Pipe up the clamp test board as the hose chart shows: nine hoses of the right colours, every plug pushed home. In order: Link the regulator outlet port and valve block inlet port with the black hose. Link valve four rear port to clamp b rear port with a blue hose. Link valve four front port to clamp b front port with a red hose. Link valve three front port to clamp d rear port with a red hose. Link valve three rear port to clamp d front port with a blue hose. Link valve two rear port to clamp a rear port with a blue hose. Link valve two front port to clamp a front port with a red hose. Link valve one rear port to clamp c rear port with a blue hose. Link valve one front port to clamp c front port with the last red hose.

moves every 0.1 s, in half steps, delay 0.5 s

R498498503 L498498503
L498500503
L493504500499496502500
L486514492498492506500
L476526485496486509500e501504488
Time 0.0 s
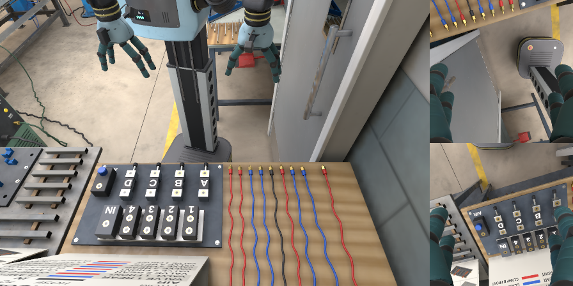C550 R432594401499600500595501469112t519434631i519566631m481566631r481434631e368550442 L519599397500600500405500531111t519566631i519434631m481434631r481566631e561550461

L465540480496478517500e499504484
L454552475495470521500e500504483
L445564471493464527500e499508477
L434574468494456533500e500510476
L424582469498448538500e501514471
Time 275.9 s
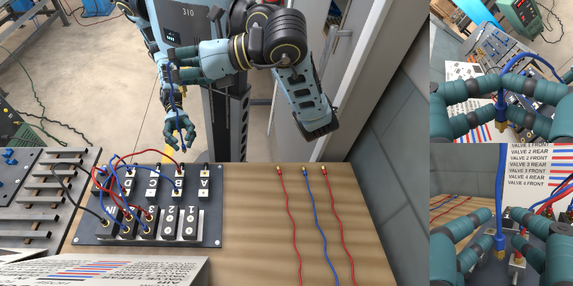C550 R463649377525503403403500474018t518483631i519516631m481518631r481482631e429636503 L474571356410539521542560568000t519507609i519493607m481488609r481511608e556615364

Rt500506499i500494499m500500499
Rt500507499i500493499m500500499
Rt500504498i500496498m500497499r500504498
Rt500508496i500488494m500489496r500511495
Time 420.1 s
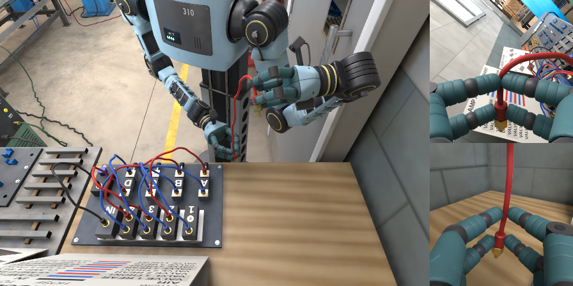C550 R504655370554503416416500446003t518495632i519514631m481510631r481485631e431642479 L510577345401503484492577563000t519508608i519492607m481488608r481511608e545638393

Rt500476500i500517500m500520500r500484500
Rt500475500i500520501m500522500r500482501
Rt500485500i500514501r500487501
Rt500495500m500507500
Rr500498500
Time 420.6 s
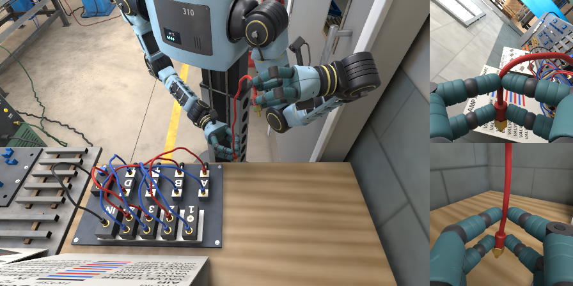C550 R505655370554503416416500446004t518493631i519513630m481510631r481485630e432642479 L510577345401503484492577563000t519508608i519492607m481488608r481511608e545638393

hold
hold
hold
hold
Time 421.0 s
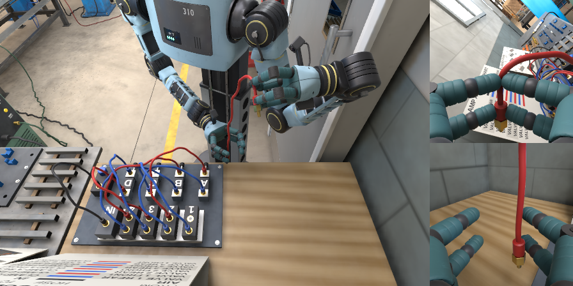C550 R505655370554503416416500446046t518468631i519530631m481531631r481469631e432642479 L510577345401503484492577563000t519508608i519492607m481488608r481511608e545638393

hold
hold
hold
hold
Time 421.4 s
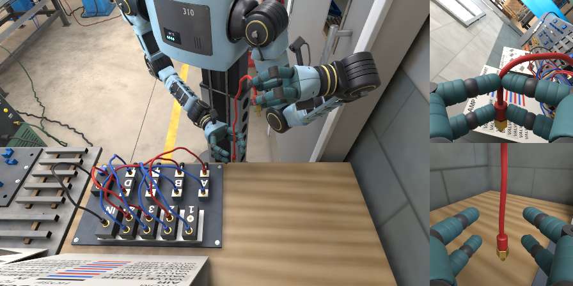C550 R505655370554503416416500446047t518468631i519531631m481532631r481468631e432642479 L510577345401503484492577563000t519508608i519492607m481488608r481511608e545638393

hold
hold
hold
hold
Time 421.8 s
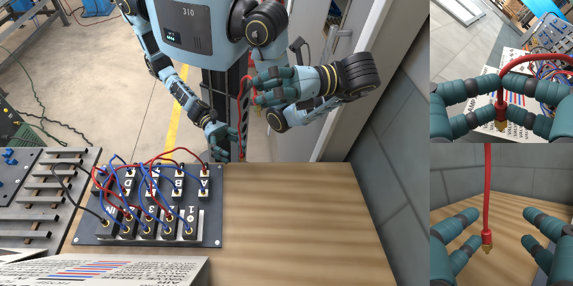C550 R505655370554503416416500446047t518468631i519531631m481532631r481468631e432642479 L510577345401503484492577563000t519508608i519492607m481488608r481511608e545638393

hold
hold
hold
hold
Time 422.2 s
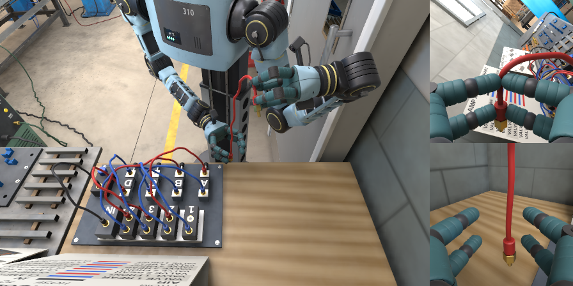C550 R505655370554503416416500446047t518468631i519531631m481532631r481468631e432642479 L510577345401503484492577563000t519508609i519492607m481488608r481511608e545638393

hold
hold
hold
hold
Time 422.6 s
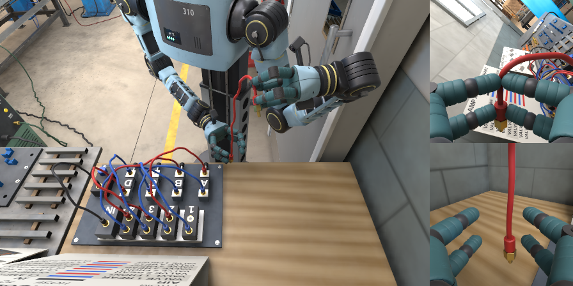C550 R505655370554503416416500446047t518468631i519531631m481532631r481468631e432642479 L510577345401503484492577563000t519508609i519492607m481488608r481511608e545638393

hold
hold
hold
hold
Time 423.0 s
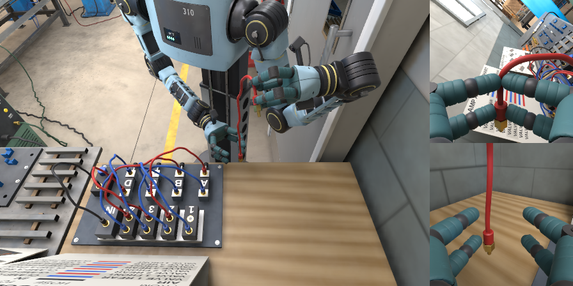C550 R505655370554503416416500446047t518468631i519531631m481532631r481468631e432642479 L510577345401503484492577563000t519508609i519492607m481488608r481511608e545638393

hold
hold
hold
hold
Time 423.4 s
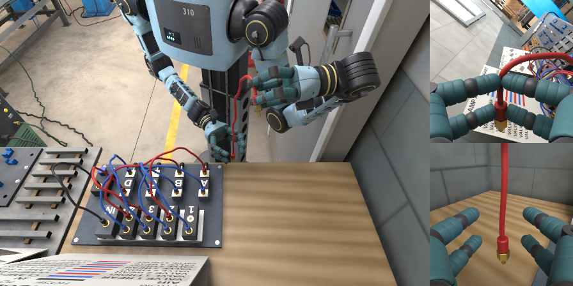C550 R505655370554503416416500446047t518468631i519531631m481532631r481468631e432642479 L510577345401503484492577563000t519508609i519492607m481488608r481511608e545638393

hold
hold
hold
hold
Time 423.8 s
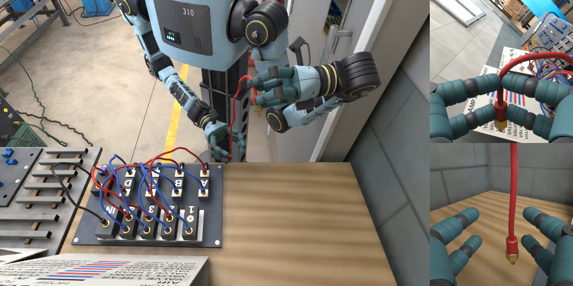C550 R505655370554503416416500446047t518468631i519531631m481532631r481468631e432642479 L510577345401503484492577563000t519508609i519492607m481488608r481511608e545638393

hold
hold
hold
hold
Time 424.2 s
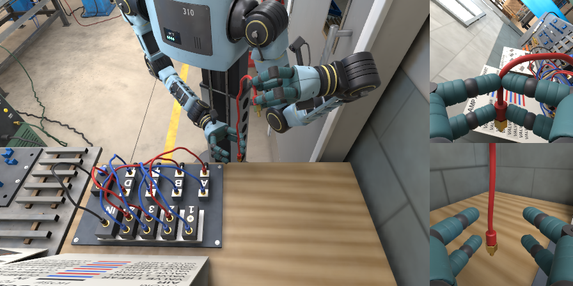C550 R505655370554503416416500446047t518468631i519531631m481532631r481468631e432642479 L510577345401503484492577563000t519508609i519492607m481488608r481511608e545638393

hold
hold
hold
hold
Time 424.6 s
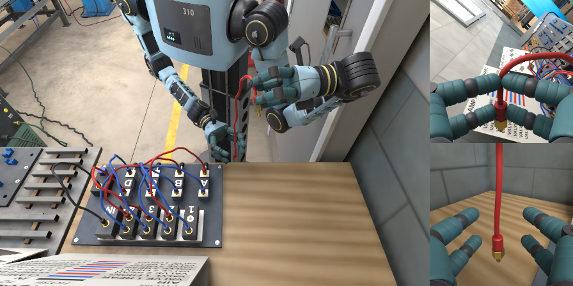C550 R505655370554503416416500446047t518468631i519531631m481532631r481468631e432642479 L510577345401503484492577563000t519508609i519492607m481488608r481511608e545638393

hold
hold
hold
hold
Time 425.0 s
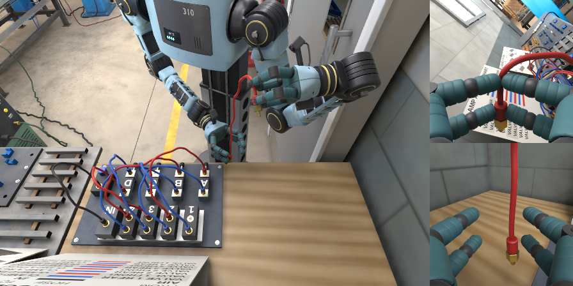C550 R505655370554503416416500446047t518468631i519531631m481532631r481468631e432642479 L510577345401503484492577563000t519508609i519492607m481488608r481511608e545638393

hold
hold
hold
hold
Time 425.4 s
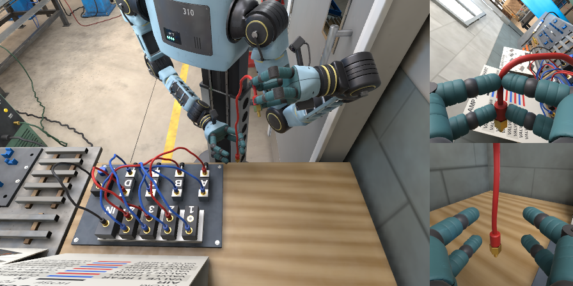C550 R505655370554503416416500446047t518468631i519531631m481532631r481468631e432642479 L510577345401503484492577563000t519508609i519492607m481488608r481511608e545638393

hold
hold
hold
hold
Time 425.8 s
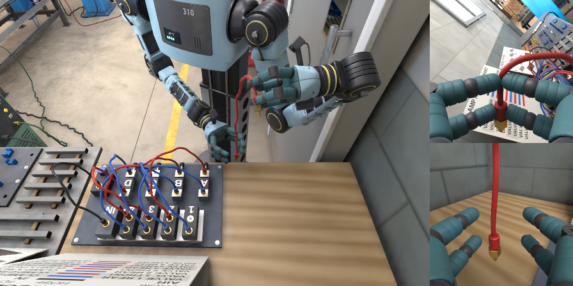C550 R505655370554503416416500446047t518468631i519531631m481532631r481468631e432642479 L510577345401503484492577563000t519508609i519492607m481488608r481511608e545638393

hold
hold
hold
hold
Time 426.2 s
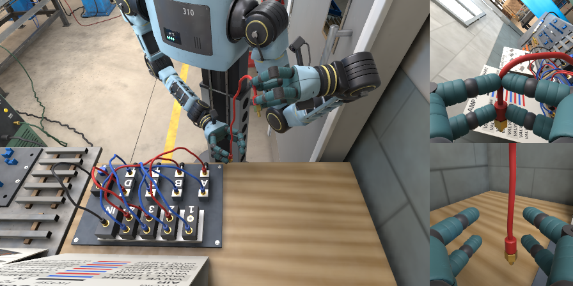C550 R505655370554503416416500446047t518468631i519531631m481532631r481468631e432642479 L510577345401503484492577563000t519508609i519492607m481488608r481511608e545638393

hold
hold
hold
hold
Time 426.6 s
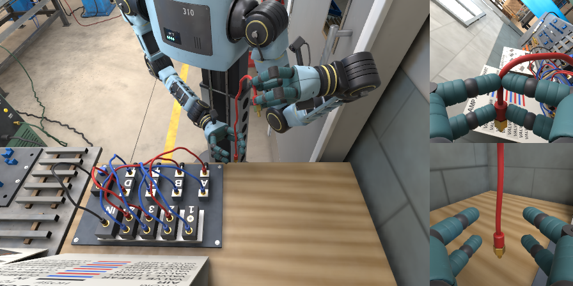C550 R505655370554503416416500446047t518468631i519531631m481532631r481468631e432642479 L510577345401503484492577563000t519508609i519492607m481488608r481511608e545638393

hold
hold
hold
hold
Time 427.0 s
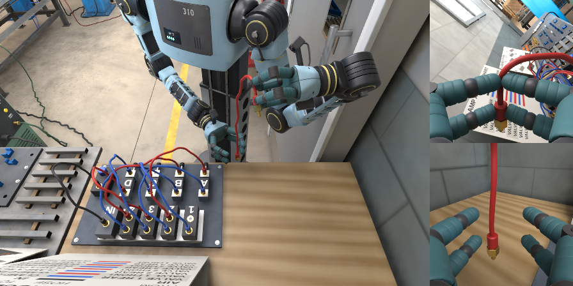C550 R505655370554503416416500446047t518468631i519531631m481532631r481468631e432642479 L510577345401503484492577563000t519508609i519492607m481488608r481511608e545638393

hold
hold
hold
hold
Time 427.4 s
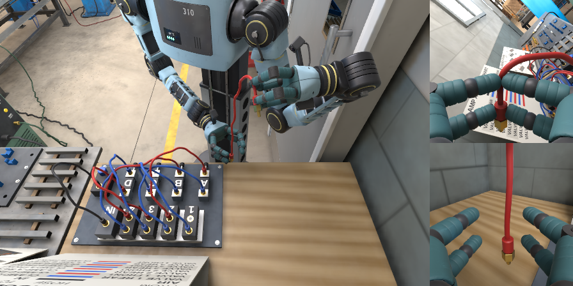C550 R505655370554503416416500446047t518468631i519531631m481532631r481468631e432642479 L510577345401503484492577563000t519508609i519492607m481488608r481511608e545638393

hold
hold
hold
hold
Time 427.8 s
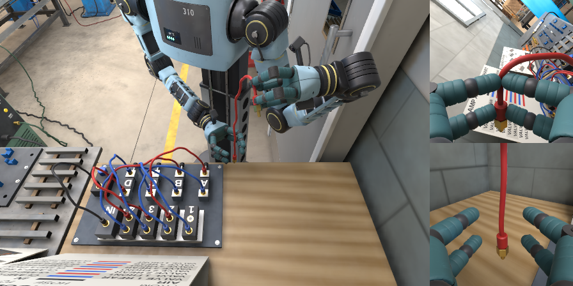C550 R505655370554503416416500446047t518468631i519531631m481532631r481468631e432642479 L510577345401503484492577563000t519508609i519492607m481488608r481511608e545638393

hold
hold
hold
hold
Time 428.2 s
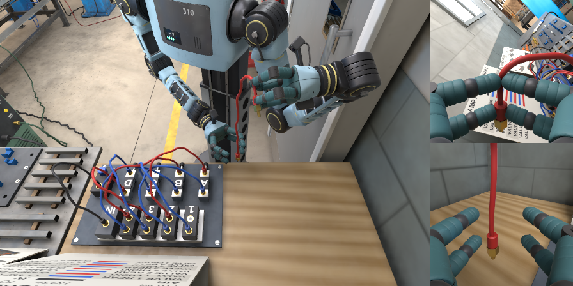C550 R505655370554503416416500446047t518468631i519531631m481532631r481468631e432642479 L510577345401503484492577563000t519508609i519492607m481488608r481511608e545638393

hold
hold
hold
hold
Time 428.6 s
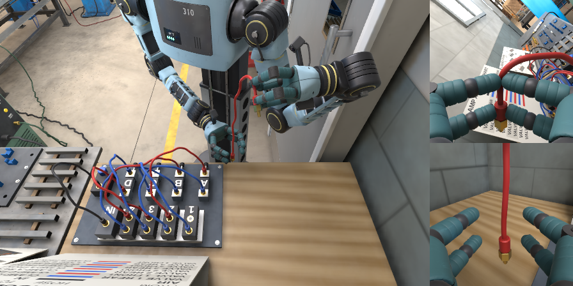C550 R505655370554503416416500446047t518468631i519531631m481532631r481468631e432642479 L510577345401503484492577563000t519508609i519492607m481488608r481511608e545638393

hold
hold
hold
hold
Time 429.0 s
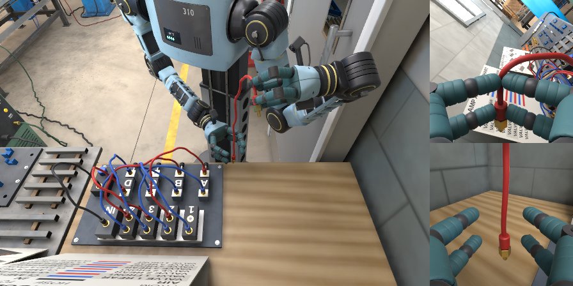C550 R505655370554503416416500446047t518468631i519531631m481532631r481468631e432642479 L510577345401503484492577563000t519508609i519492607m481488608r481511608e545638393

hold
hold
hold
Lt500492494
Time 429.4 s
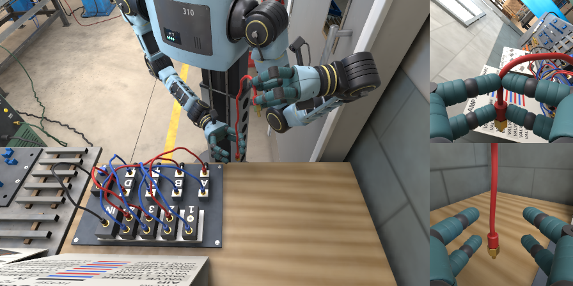C550 R505655370554503416416500446047t518468631i519531631m481532631r481468631e432642479 L510577345401503484492577563000t519508609i519492607m481488608r481511608e545638393

hold
hold
hold
hold
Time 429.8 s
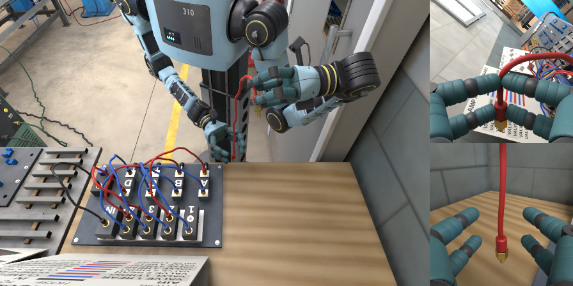C550 R505655370554503416416500446047t518468631i519531631m481532631r481468631e432642479 L510577345401503484492577563000t519508609i519492607m481488608r481511608e545638393

hold
hold
hold
hold
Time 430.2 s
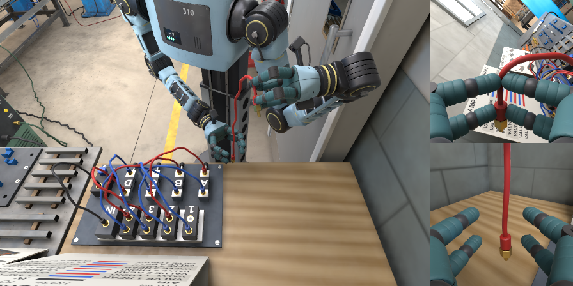C550 R505655370554503416416500446047t518468631i519531631m481532631r481468631e432642479 L510577345401503484492577563000t519508609i519492607m481488608r481511608e545638393

hold
hold
hold
hold
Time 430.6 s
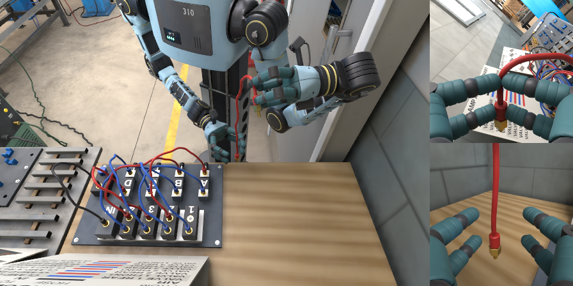C550 R505655370554503416416500446047t518468631i519531631m481532631r481468631e432642479 L510577345401503484492577563000t519508609i519492607m481488608r481511608e545638393

hold
hold
hold
hold
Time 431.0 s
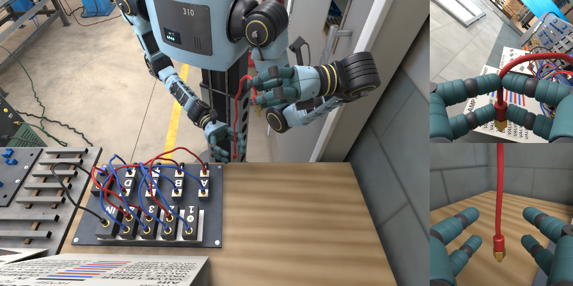C550 R505655370554503416416500446047t518468631i519531631m481532631r481468631e432642479 L510577345401503484492577563000t519508609i519492607m481488608r481511608e545638393

hold
hold
hold
hold
